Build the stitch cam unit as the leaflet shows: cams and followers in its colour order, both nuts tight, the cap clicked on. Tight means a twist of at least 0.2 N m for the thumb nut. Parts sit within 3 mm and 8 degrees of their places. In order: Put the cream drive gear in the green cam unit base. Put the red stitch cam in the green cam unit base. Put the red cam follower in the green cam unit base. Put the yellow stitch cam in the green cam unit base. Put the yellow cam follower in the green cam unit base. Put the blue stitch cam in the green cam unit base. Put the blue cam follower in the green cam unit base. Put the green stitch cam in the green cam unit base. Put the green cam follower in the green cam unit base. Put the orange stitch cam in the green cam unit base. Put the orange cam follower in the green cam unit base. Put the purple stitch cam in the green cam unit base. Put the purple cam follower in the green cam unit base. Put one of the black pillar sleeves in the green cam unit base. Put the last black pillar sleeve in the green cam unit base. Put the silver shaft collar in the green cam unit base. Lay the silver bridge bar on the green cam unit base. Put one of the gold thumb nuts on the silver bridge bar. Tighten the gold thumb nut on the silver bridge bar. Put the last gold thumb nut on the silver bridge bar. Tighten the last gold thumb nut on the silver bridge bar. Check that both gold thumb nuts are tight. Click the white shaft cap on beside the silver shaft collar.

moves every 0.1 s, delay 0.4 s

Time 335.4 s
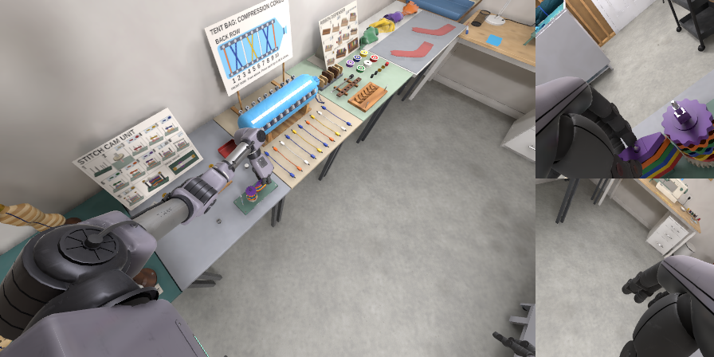C562 R630645213500600501570500571096t515488623i526605624m505606625r484606622l460602603e574612124 L495704357500600499432501573013t515468624i522439626m505440626r488458556l472460551e451633308 E545562

Lt500499500i500501500m500501500
Lt500501500i500499500m500499500
hold
Lt500501500i500499500m500499500
Li500499500m500498500
Lt500505500i501495500m500494500
Lt500506500i501494500m500494500r500502505l500501504
Lt500504500r500503506
Lr500502507l500501505
Lr500500505l500501504
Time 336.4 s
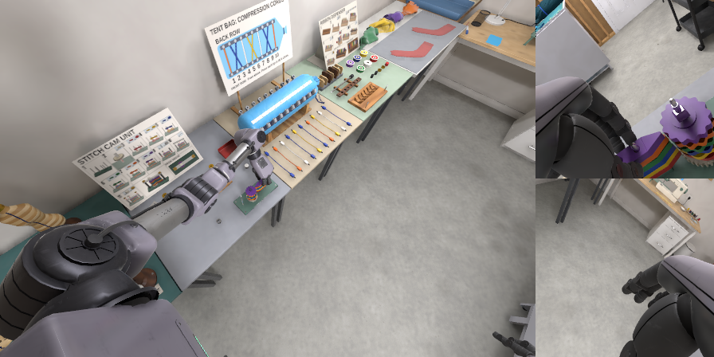C562 R630645213500600501570500571096t515488623i526605624m505606625r484606622l460602603e574612124 L494704357500600499432501573018t515470625i522437626m505437626r488458556l472460551e451633307 E545562

Lr500500504l500501504
hold
hold
L500496500
L500490500
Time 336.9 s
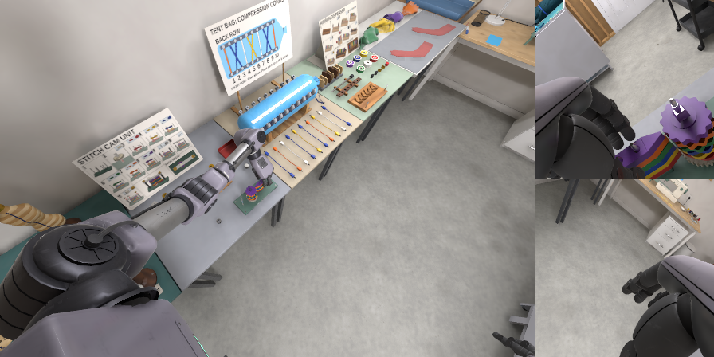C562 R630645213500600501570500571096t515488623i526605624m505606625r484606622l460602603e574612124 L494704357500600499432501573028t515475625i522431626m505432626r489460565l473462558e451633307 E545562

L500482500
L501476500
L501472500
L497471501499499501500
L483478505499496500500
L467488510500492500500
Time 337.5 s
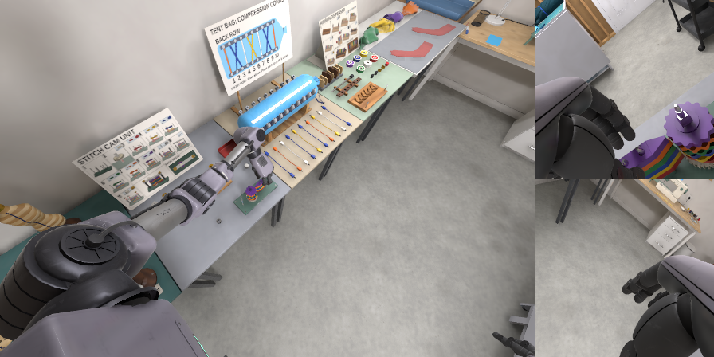C562 R630645213500600501570500571096t515488623i526605624m505606625r484606622l460602603e574612124 L495700357500600499432501573028t515475625i522431626m505432626r489460566l473462559e449634307 E545562

L456497512500489500500
L455500512500488500500
L454502512501488500500
L455504511501489500500
L458505509500490500500
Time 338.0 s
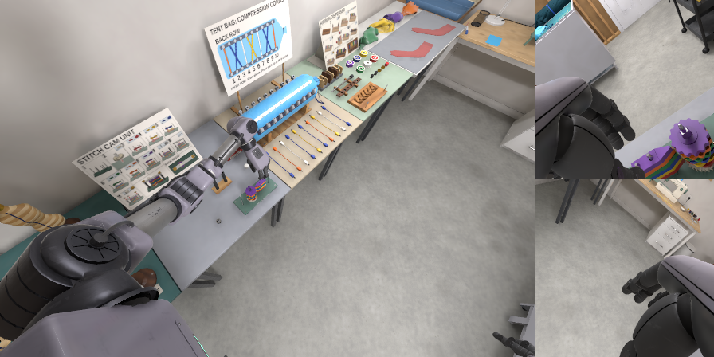C562 R630645213500600501570500571096t515488623i526605624m505606625r484606622l460602603e574612124 L488689359499600499428500569028t515475625i522431626m505432626r489460566l473462559e438634308 E545562

L461506506500492500500
L464506504500493500500
L466507503500493500500
L471509503500494500500
L478512502500495500500
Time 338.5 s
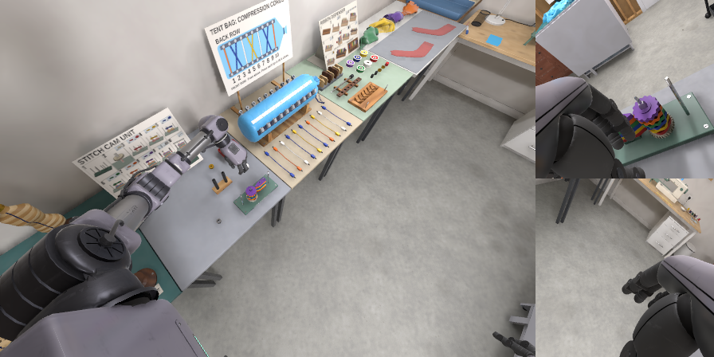C562 R630645213500600501570500571096t515488623i526605624m505606625r484606622l460602603e574612124 L464690365499600500415499552028t515475625i522431626m505432626r489460566l473462559e412626308 E545562

L487511501
L495509500
L500505500
hold
hold
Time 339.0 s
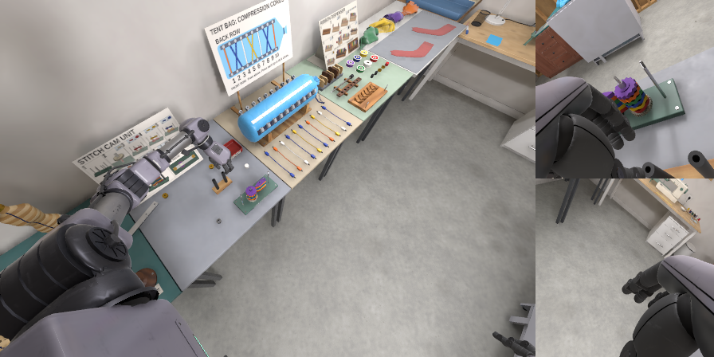C562 R630646213500600501570500571096t515488623i526605624m505606625r484606622l460602603e574612124 L450694366499600500410499543028t515475625i522431626m505432626r489460566l473462559e404622308 E545562

L501502500
L501505500
L501509501
L500511501
L501511501
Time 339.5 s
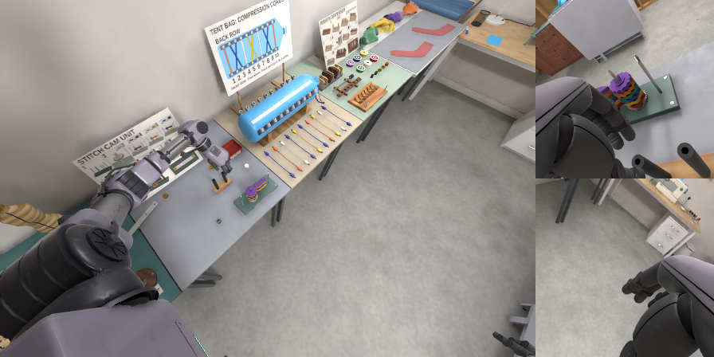C562 R630645213500600501570500571096t515488623i526605624m505606625r484606622l460602603e574612124 L448696367499600500410499543028t515475625i522431626m505432626r489460566l473462559e405623307 E545562

L501511500
L501509501
L501508500
hold
hold
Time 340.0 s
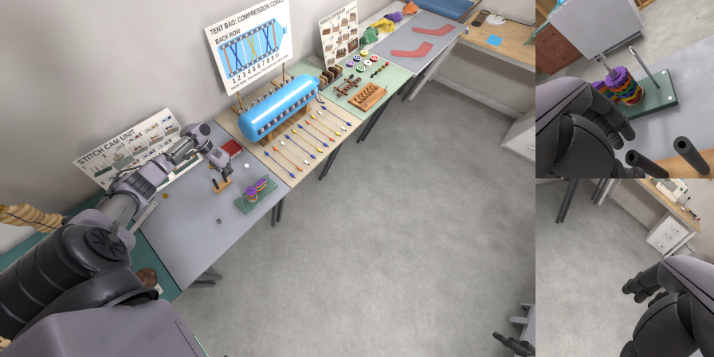C562 R630645213500600500570500571096t515488623i526605624m505606625r484606622l460602603e574612124 L449701367499600500410499543028t515475625i522431626m505432626r489460566l473462559e409625308 E545562

hold
Lt500497500i500503500m500503500
Lt500494500i499506500m500506500
Lt500494500i499506500m500506500
Lt500495500i499507500m500506500
Lt500495500i499507500m500506500
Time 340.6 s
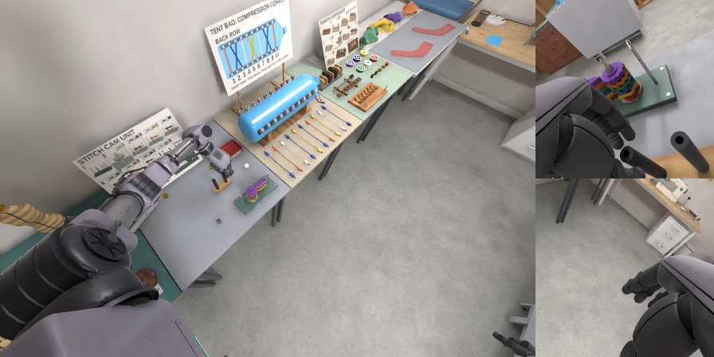C562 R630645213500600501570500571096t515488623i526605624m505606625r484606622l460602603e574612124 L449704367499600500410499543028t515475625i522431626m505432626r489460566l473462559e411626308 E545562

Lt500495500i499507500m500506500
Li499506499m500506499
Lt500500499i500502499m500506499
Lt501495499i500505499m500502499
Lt501489497i500506498m500502498r500500499l500500499
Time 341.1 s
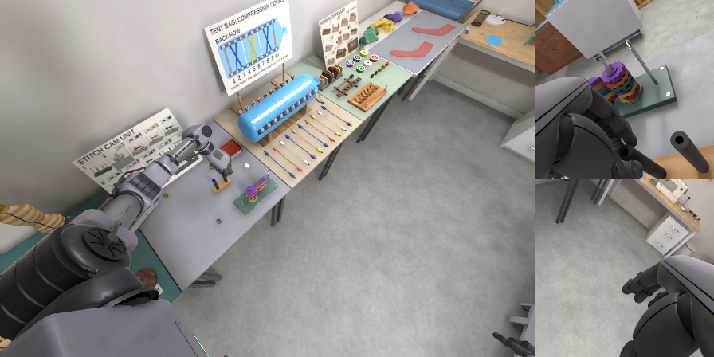C562 R630645213500600501570500571096t515488623i526605624m505606625r484606622l460602603e574612124 L449704367499600500410499543012t515468625i522440626m505440626r489460566l473462559e411626308 E545562

Lt501486496i499507498m500502498r500500497l500500497
Lt501488497
Lm500504499r500500497l500500498
Lr500500497l500500498
Lt502490497l500500498
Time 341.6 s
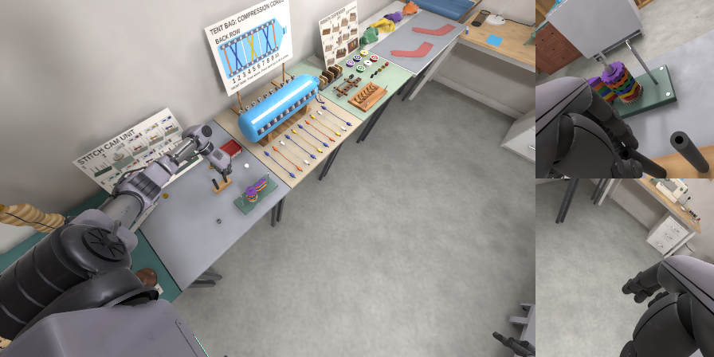C562 R630645213500600501570500571096t515488623i526605624m505606625r484606622l460602603e574612124 L449704367499600500410499543008t514467625i521443626m505444625r489460565l473462559e411626308 E545562

Lm500504498r500500497l500500498
hold
Lr500499498l500499498
hold
hold
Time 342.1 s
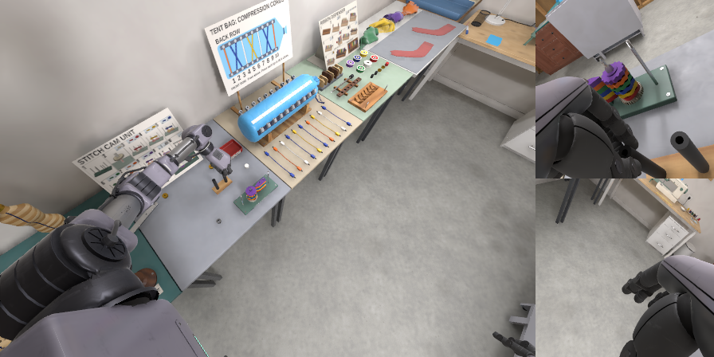C562 R630645213500600501570500571096t515488623i526605624m505606625r484606622l460602603e574612124 L449704367499600500410499543007t514466625i521443626m505444626r489460561l473462555e411626308 E545562

L500497500r500499499l500499499
L500493500
L499491500
L499490500r500499499l500499499
L500488500
L500485500
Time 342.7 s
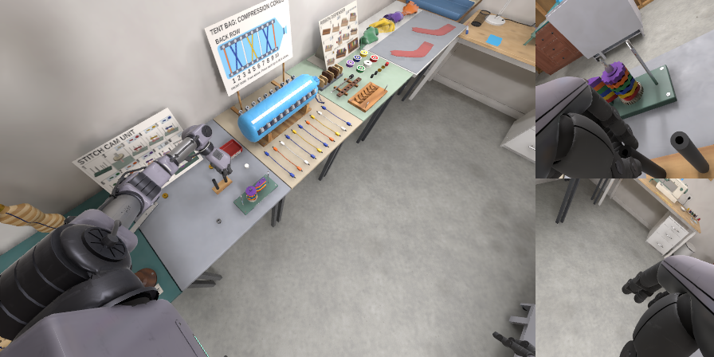C562 R630645213500600501570500571096t515488623i526605624m505606625r484606622l460602603e574612124 L449703367499600500410499543007t515466625i521443626m505444626r488459558l473461552e410626308 E545562

L500482500
L501481500
L500481500
L501481500
L500487500
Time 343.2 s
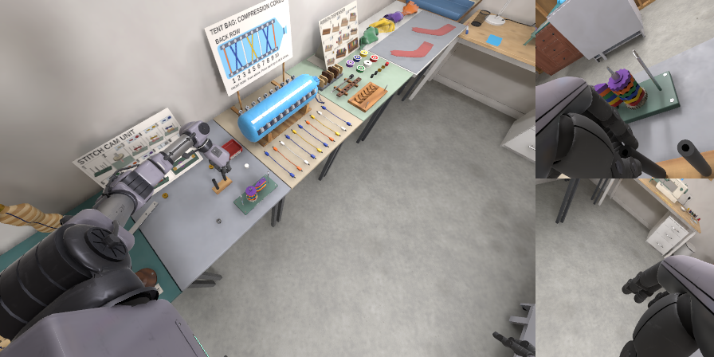C562 R630645213500600501570500571096t515488623i526605624m505606625r484606622l460602603e574612124 L449696367499600500410499543007t515466625i521443626m505444626r488458557l472460551e405623308 E545562

hold
L500500500
hold
L501500501
L507496501
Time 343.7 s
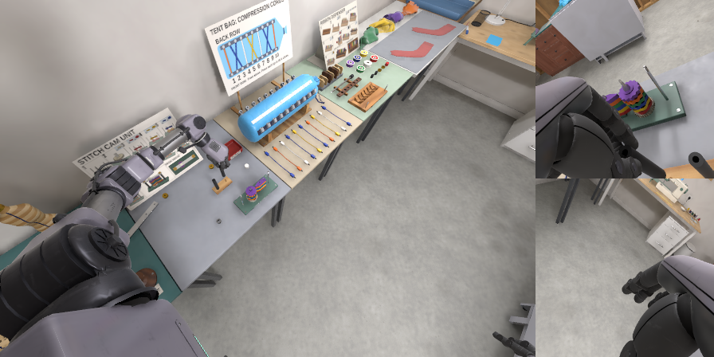C562 R630645213500600501570500571096t515488623i526605624m505606625r484606622l460602603e574612124 L449688367499600500410499543007t515466625i521443626m505444626r488458557l472460551e400619308 E545562

L515492501
L525486502
L532483503
L537480503
L540479503
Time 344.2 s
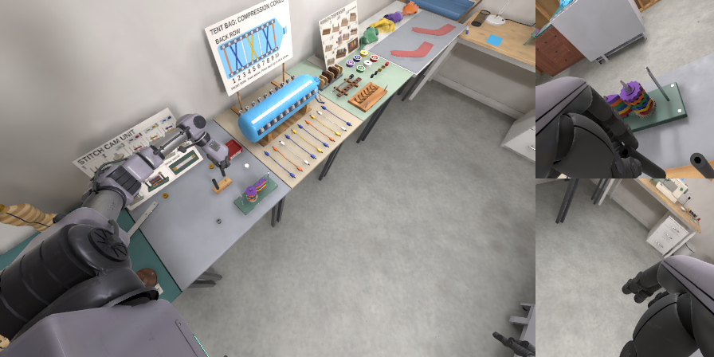C562 R630645213500600501570500571096t515488623i526605624m505606625r484606622l460602603e574612124 L451687367499600500410499543007t515466625i521443626m505444626r488458557l472460551e401619309 E545562

L539479503
L538481502
L539485500
L540489498499500499500
L541490497
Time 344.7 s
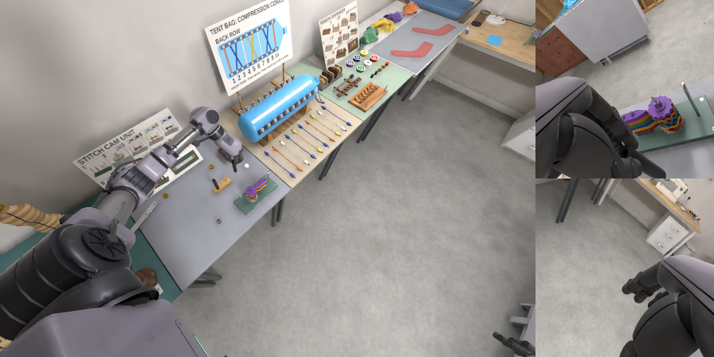C562 R630645213500600500570500571096t515488623i526605624m505606625r484606622l460602603e574612124 L468678369499600500410499543007t515466625i521443626m505445625r488458557l472460551e413624311 E545562

L539490497499500499500
L538492495
L533495493
L525501492
L516506493
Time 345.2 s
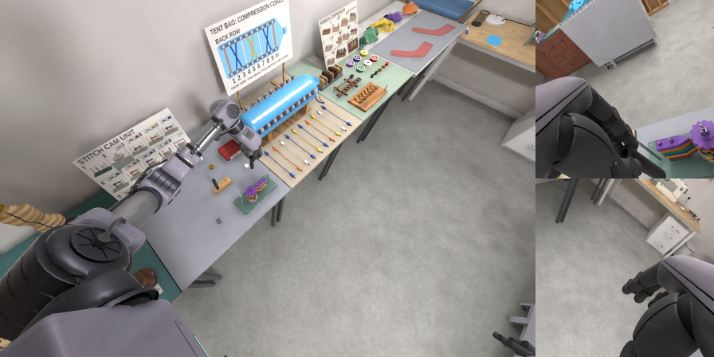C562 R630646213500600500570500571096t515488623i526605624m505606625r484606622l460602603e574612124 L486672368500600499410500543007t515466625i521443626m505444625r488458557l472460551e427628312 E545562

L507509496
L503508498
L500504500
hold
hold
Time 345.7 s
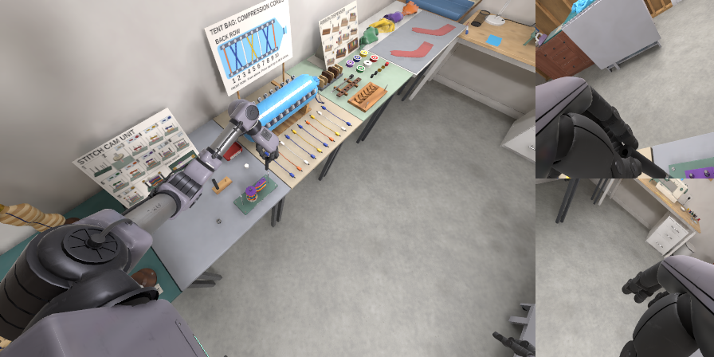C562 R630645213500600500570500571096t515488623i526605624m505606625r484606622l460602603e574612124 L502671365500600498410501543007t515466625i521443626m505444626r488458557l472460551e441632310 E545562

L500502500499500499500
L500503500
L500504500499500499500
L500504500
L500505500
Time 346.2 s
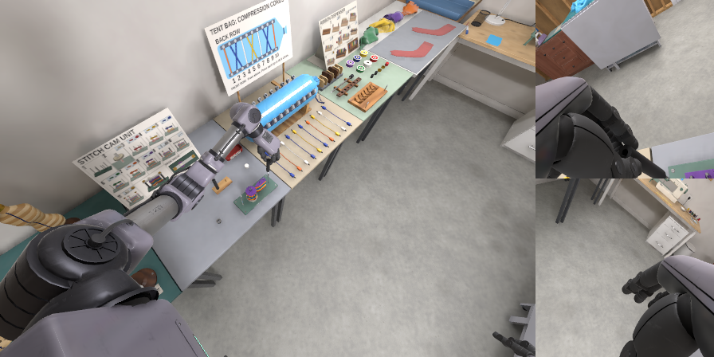C562 R630645213500600501570500571096t515488623i526605624m505606625r484606622l460602603e574612124 L502673365501600498410502543007t515466625i521443626m505444626r488458557l472460551e441632310 E545562

L500505500
L500504500
L500503500
L500504500
L500504499
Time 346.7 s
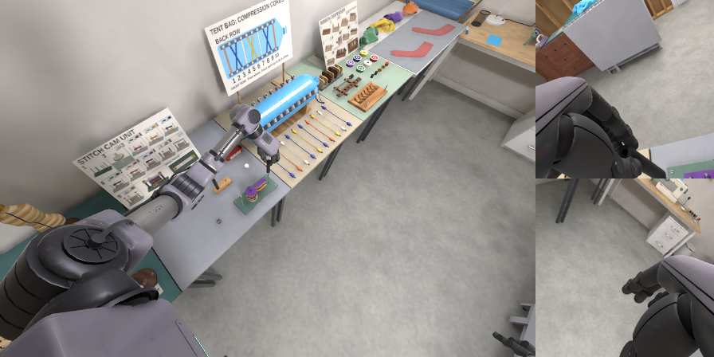C562 R630645213500600501570500571096t515488623i526605624m505606625r484606622l460602603e574612124 L502675365502600497410503543007t515466625i521443626m505444626r488458557l472460551e441632310 E545562

hold
L500501500
hold
hold
L500505500
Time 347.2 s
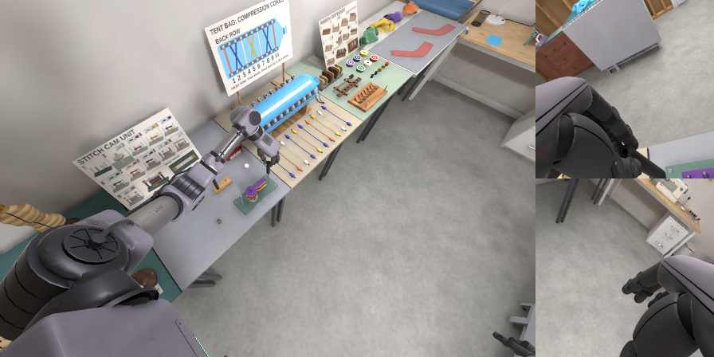C562 R630645213500600501570500571096t515488623i526605624m505606625r484606622l460602603e574612124 L502677365502600497410503543007t515466625i521443626m505444625r488458557l472460551e442632309 E545562

L499510500
L499514500
L500515500
L500518499
L500520499
L500521500
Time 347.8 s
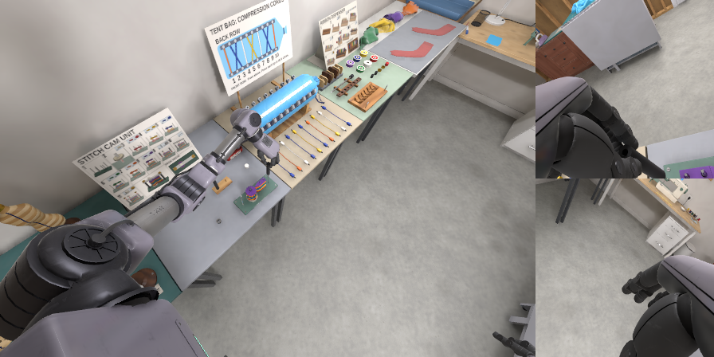C562 R630645213500600501570500571096t515488623i526605624m505606625r484606622l460602603e574612124 L502680365502600497410503543007t515466625i521443626m505444625r488458557l472460551e442632309 E545562

L500521500
L500520501
L499521501
L500520501
L500519500
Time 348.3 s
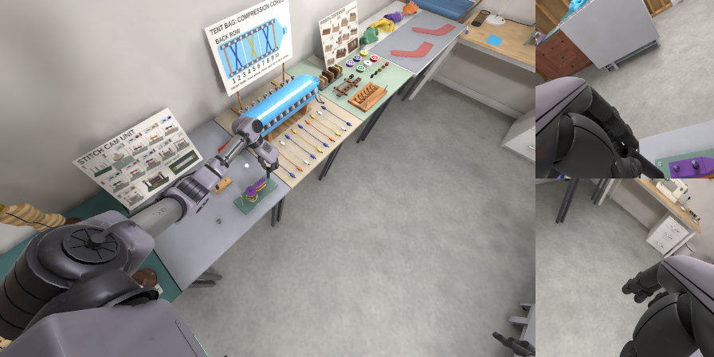C562 R630645213500600501570500571096t515488623i526605624m505606625r484606622l460602603e574612124 L502689364502600497410503543007t515466625i521443626m505444625r488458557l472460551e445633308 E545562

L500514500t500489497i499508497
L500510500
L500507500
L500505500
L500503500
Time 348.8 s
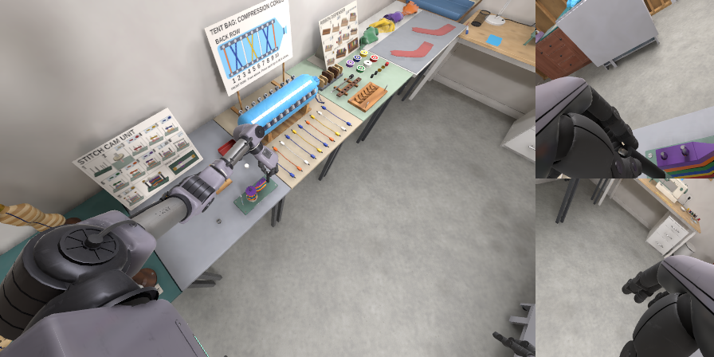C562 R630645213500600501570500571096t515488623i526605624m505606625r484606622l460602603e574612124 L502700365502600496410503543007t515466625i521443626m505444625r488458557l472460551e449633308 E545562

hold
hold
Lt503489497i500506498
hold
L500501500
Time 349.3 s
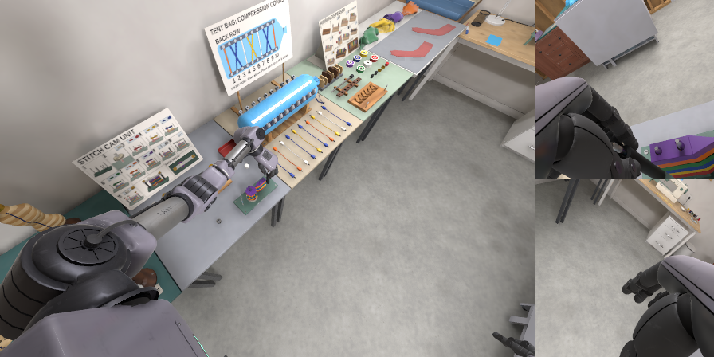C562 R630645213500600501570500571096t515488623i526605624m505606625r484606622l460602603e574612124 L502702365502600497410503543007t513466625i521444626m505444626r488458557l472460551e451632309 E545562

hold
L500501500
hold
hold
Lt501492498i500505498m500502499
Lt500497500i500502500m500501500
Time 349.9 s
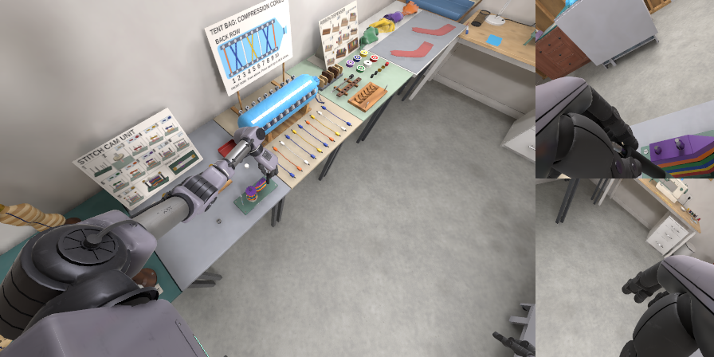C562 R630645213500600501570500571096t515488623i526605624m505606625r484606622l460602603e574612124 L502703365502600497410503543009t514467625i521442626m505443626r488458557l472460551e451632309 E545562

Lt500501500i500499500m500499500
hold
Lt500501500m500499500
Lt500501500i500499500m500499500
Lt500503500i500497500m500496500
Lt500505500i501490500m500492500r500501503l500501502
Lt501508499i501489499m500489499r500501505l501502505
Lt501505499i501492499r500502506l501502506
Li500497499m500496500r500501505
Lr500501504l500500503
Li500501500r500500503l500500502
hold
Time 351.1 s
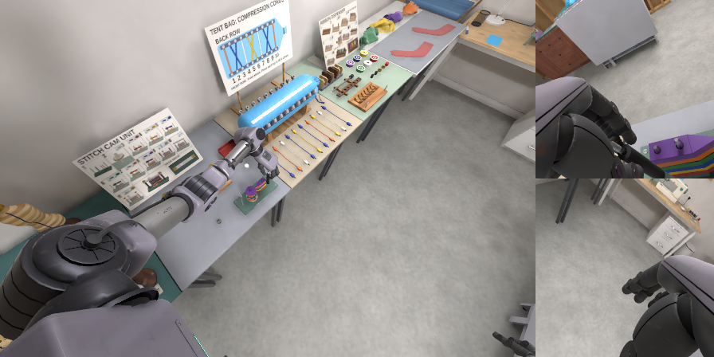C562 R630645213500600501570500571096t515488623i526605624m505606625r484606622l460602603e574612124 L502703365502600497410503543026t515474625i522432626m505434625r488459560l473462555e451632309 E545562

Lt500499500
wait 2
L500493499
L500485499
L500473500
L498466500
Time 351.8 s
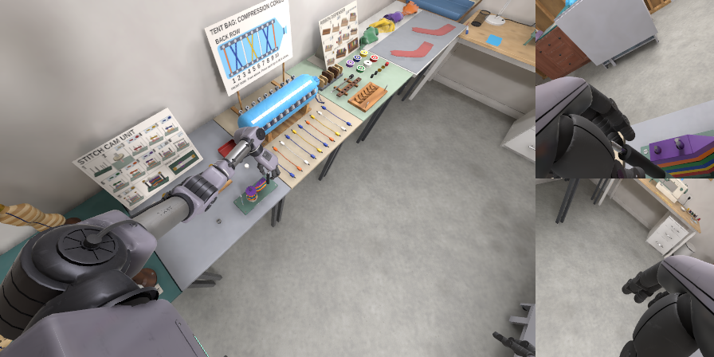C562 R630645213500600501570500571096t515488623i526605624m505606625r484606622l460602603e574612124 L502703365502600497410503543028t515475624i522432625m505431625r489460566l473462559e451632309 E545562

L488467499500501500500
L476475496500502500500
L462487496500503501500
L454497496500503501500
L450503495500504500500
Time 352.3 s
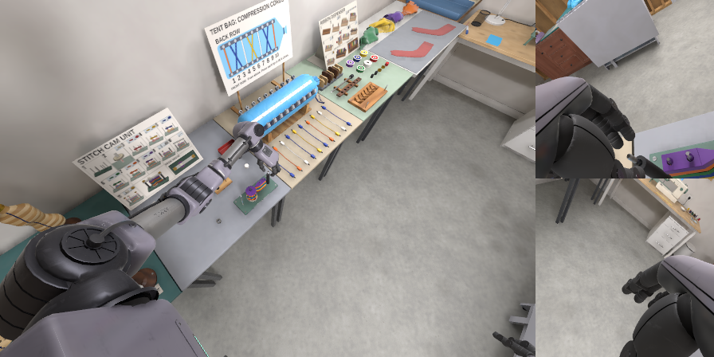C562 R630645213500600501570500571096t515488623i526605624m505606625r484606622l460602603e574612124 L501691365502600497410503543028t515474624i522432625m505431625r489460566l473462559e444634308 E545562

L451503494500504500500t500501500
L452502494500504500500
L453501494500504501500
L454501494500504500500
L454501495500504500500
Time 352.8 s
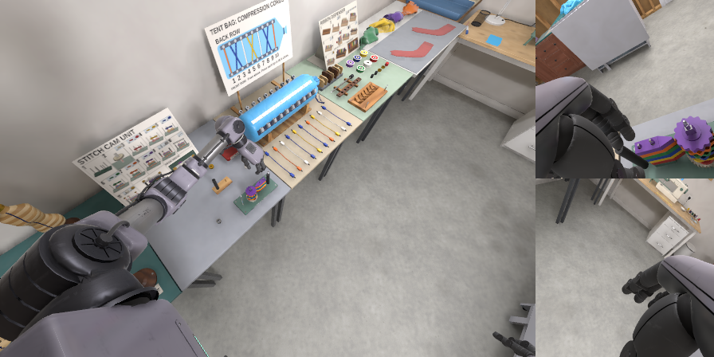C562 R630645213500600501570500571096t515488623i526605624m505606625r484606622l460602603e574612124 L483687362501600498412501547028t515474624i522432625m505431625r489460566l473462559e426632307 E545562

L453500495500504501500
L453501495500504501500
L457507495501503500500
L462514496501503500500
L478519497
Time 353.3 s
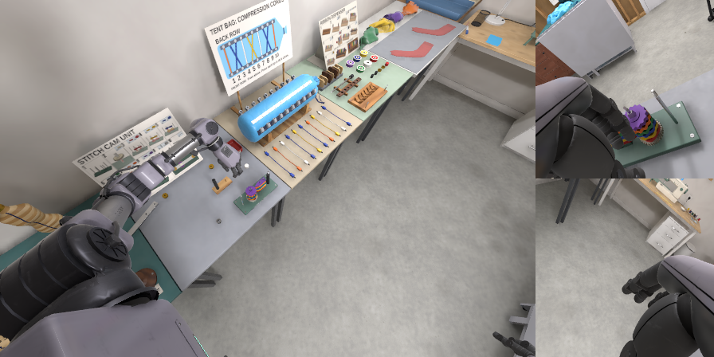C562 R630645213500600501570500571096t515488623i526605624m505606625r484606622l460602603e574612124 L459687359500600499415501553029t515475624i522432625m505431625r489460566l473462559e403623306 E545562

L492521499
L499515500
L501506500
hold
hold
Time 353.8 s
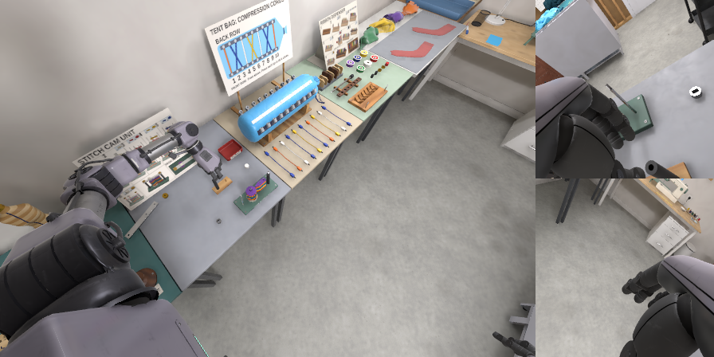C562 R630646213500600501570500571096t515488623i526605624m505606625r484606622l460602603e574612124 L440692357499600500418499558029t515475624i522432625m505431625r489460566l473462559e392615305 E545562

L500503500
L499506500
L500509499
L500511499
L500512500
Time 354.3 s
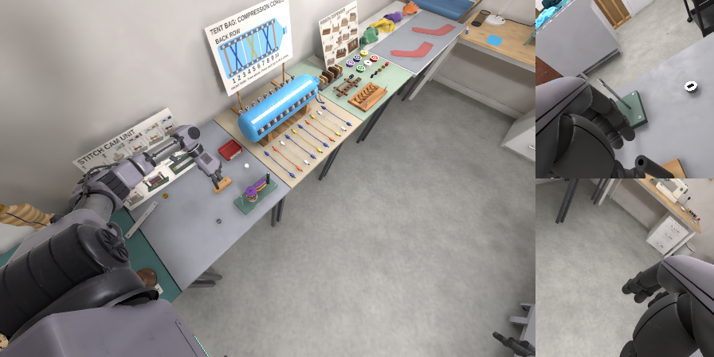C562 R630645213500600501570500571096t515488623i526605624m505606625r484606622l460602603e574612124 L440696357499600500418499558029t515475624i522432625m505431625r489460566l473462559e395618305 E545562

L500513500
L499510500
L500508500
hold
L500501500
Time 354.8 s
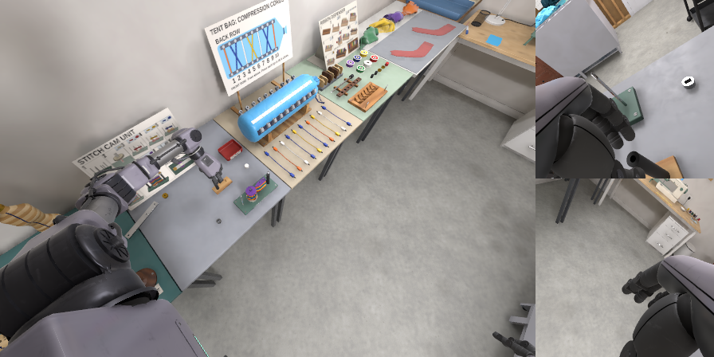C562 R630645213500600501570500571096t515488623i526605624m505606625r484606622l460602603e574612124 L440701357499600500418500558029t515475624i522432625m505431625r489460566l473462559e398621304 E545562

hold
hold
Lt500499500i500501500m500502500
Lt500496500i500504500m500505500
Lm500505500
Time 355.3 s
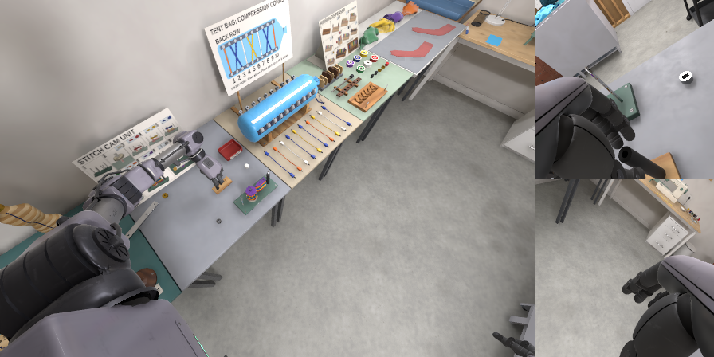C562 R630645213500600501570500571096t515488623i526605624m505606625r484606622l460602603e574612124 L439704357499600500418499558029t515475624i522432625m505431625r489460566l473462559e400623303 E545562

Lt500496500i500504500m500505500
Lt500496500i500504500m500505500
Li500504500m500505500
Lt500497500i500504500m500505500
Lt500496500i500504500m500505500
Li500504500m500505500
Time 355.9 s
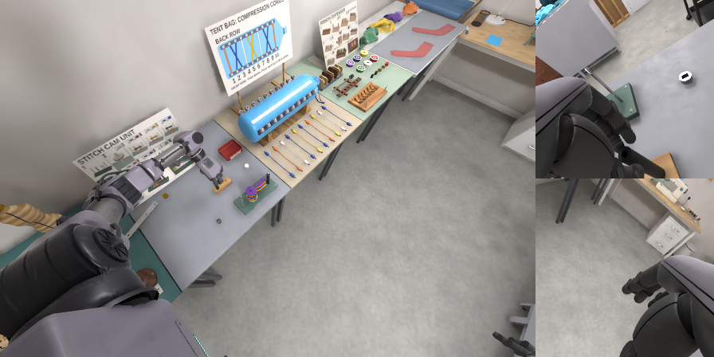C562 R630645213500600501570500571096t515488623i526605624m505606625r484606622l460602603e574612124 L439704357499600500418499558020t515471624i522436625m505437625r489460566l473462559e400623303 E545562

Lt500501500i500504500m500500499
Li500505500m500500499
Li500505500
Lt500494498i500500499m500503499
Lt501488497i500501498m500505498r500500497l500500498
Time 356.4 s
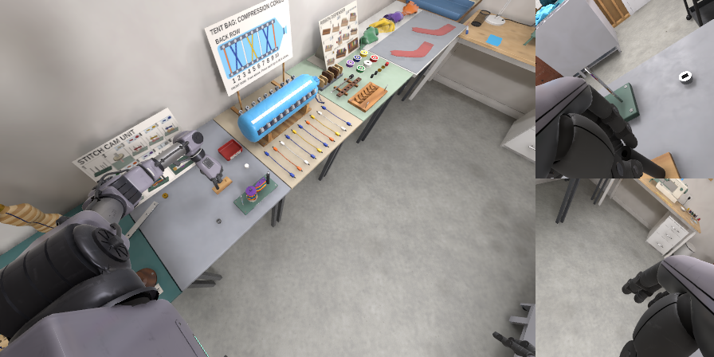C562 R630645213500600501570500571096t515488623i526605624m505606625r484606622l460602603e574612124 L439704357499600500418499558010t515468625i521442625m505443626r489460566l473462559e400623303 E545562

Lt501492498i500499499m500503499
Lt501493499i500502499m500504499r500500497l500500497
Lt501493499i500504499r500500497
Lt500492498m500505498l500500498
Lm500505498r500500497l500500498
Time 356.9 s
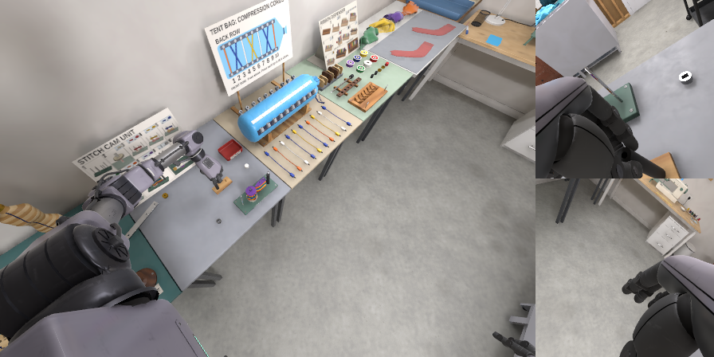C562 R630645213500600501570500571096t515488623i526605624m505606625r484606622l460602603e574612124 L439704357499600500418499558009t515468624i521444625m505444625r489460565l473462559e400623303 E545562

Lr500499497l500500498
Ll500499498
Lt501491498i500504499m500506498r500499498l500499498
L500495500r500499498l500499498
L500490500m500506497
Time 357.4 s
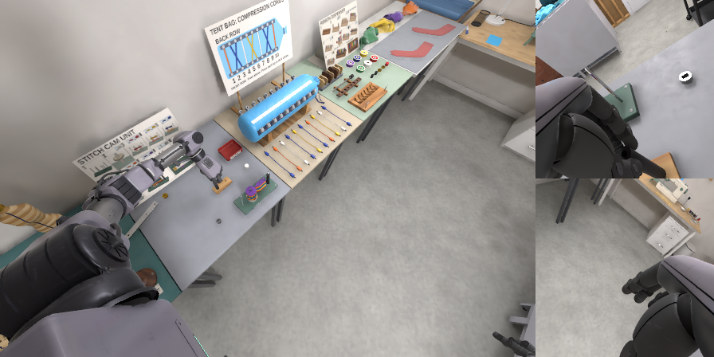C562 R630645213500600501570500571096t515488623i526605624m505606625r484606622l460602603e574612124 L439704357499600500418499558008t515467624i521444625m505444625r489460560l473462555e400623303 E545562

L500487501r500499499l500499499
L500487500t501490497r500499499l500499499
L500487500i500504498
L500487500
L501484501
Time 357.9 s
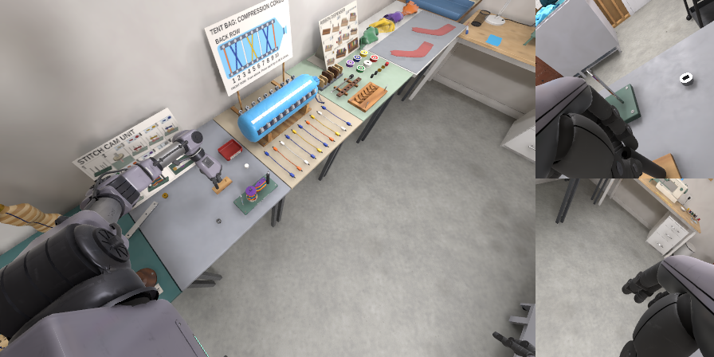C562 R630645213500600501570500571096t515488623i526605624m505606625r484606622l460602603e574612124 L439702357499600500418499558008t515467625i521444625m505444626r488458557l473461552e398622304 E545562

L501481500
L500480500t501489497i500505499m500506497
L500481500
L500487500
hold
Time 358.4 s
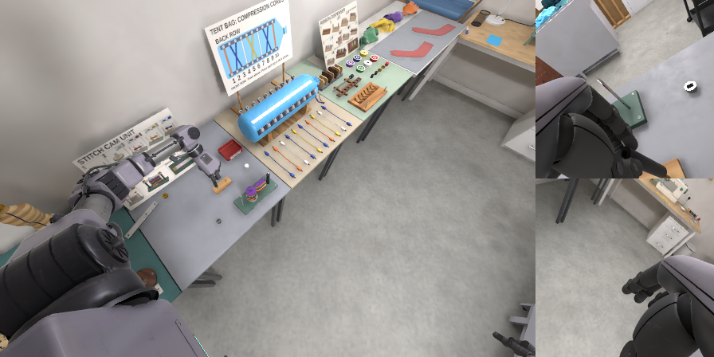C562 R630645213500600501570500571096t515488623i526605624m505606625r484606622l460602603e574612124 L440695357499600500418499558008t515467624i521444625m505444625r488457556l472460551e394617305 E545562

hold
hold
L504494497
L509487494500499500500
L516479491
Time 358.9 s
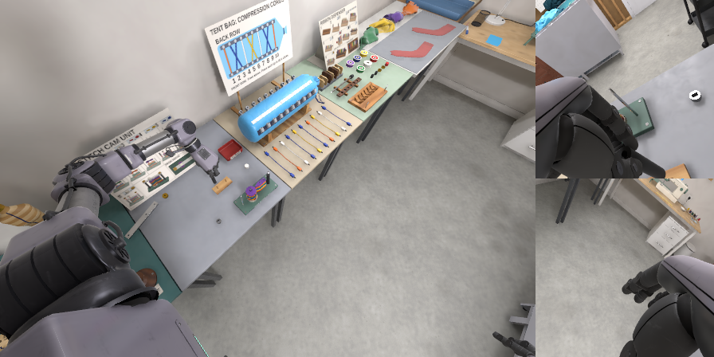C562 R630645213500600501570500571096t515488623i526605624m505606625r484606622l460602603e574612124 L440687357499600500418499558008t515467624i521444625m505444625r488457556l472460551e389610306 E545562

L520475488500498500500
L523473485
L525474483499498500500
L528480481499498499500
L530488479499497499500
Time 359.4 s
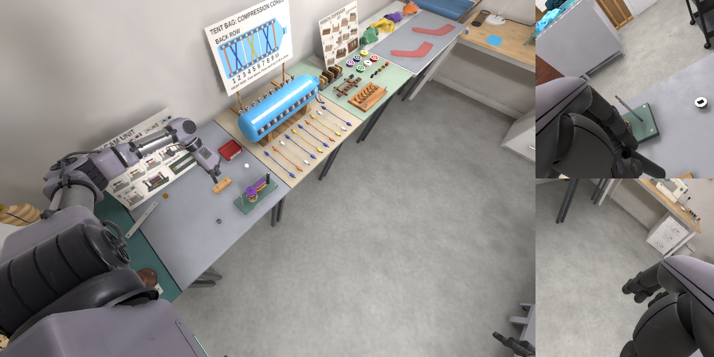C562 R630646213500600501570500571096t515488623i526605624m505606625r484606622l460602603e574612124 L443683355499600500418499557008t515467624i521444625m505444625r488457556l472460551e386605307 E545562

L531495478
L533499478500498500500
L534501478500497500500
L532501480500497499500
L522502486
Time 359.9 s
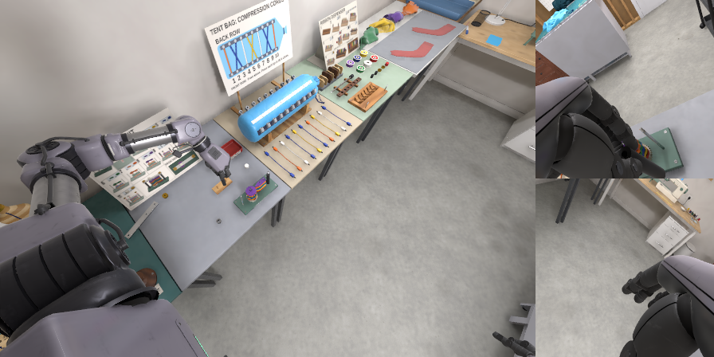C562 R630646213500600501570500571096t515488623i526605624m505606625r484606622l460602603e574612124 L456672346499600500416499554008t515467624i521444625m505444625r488457556l472460551e383596310 E545562

L510504493
hold
hold
hold
L500500500
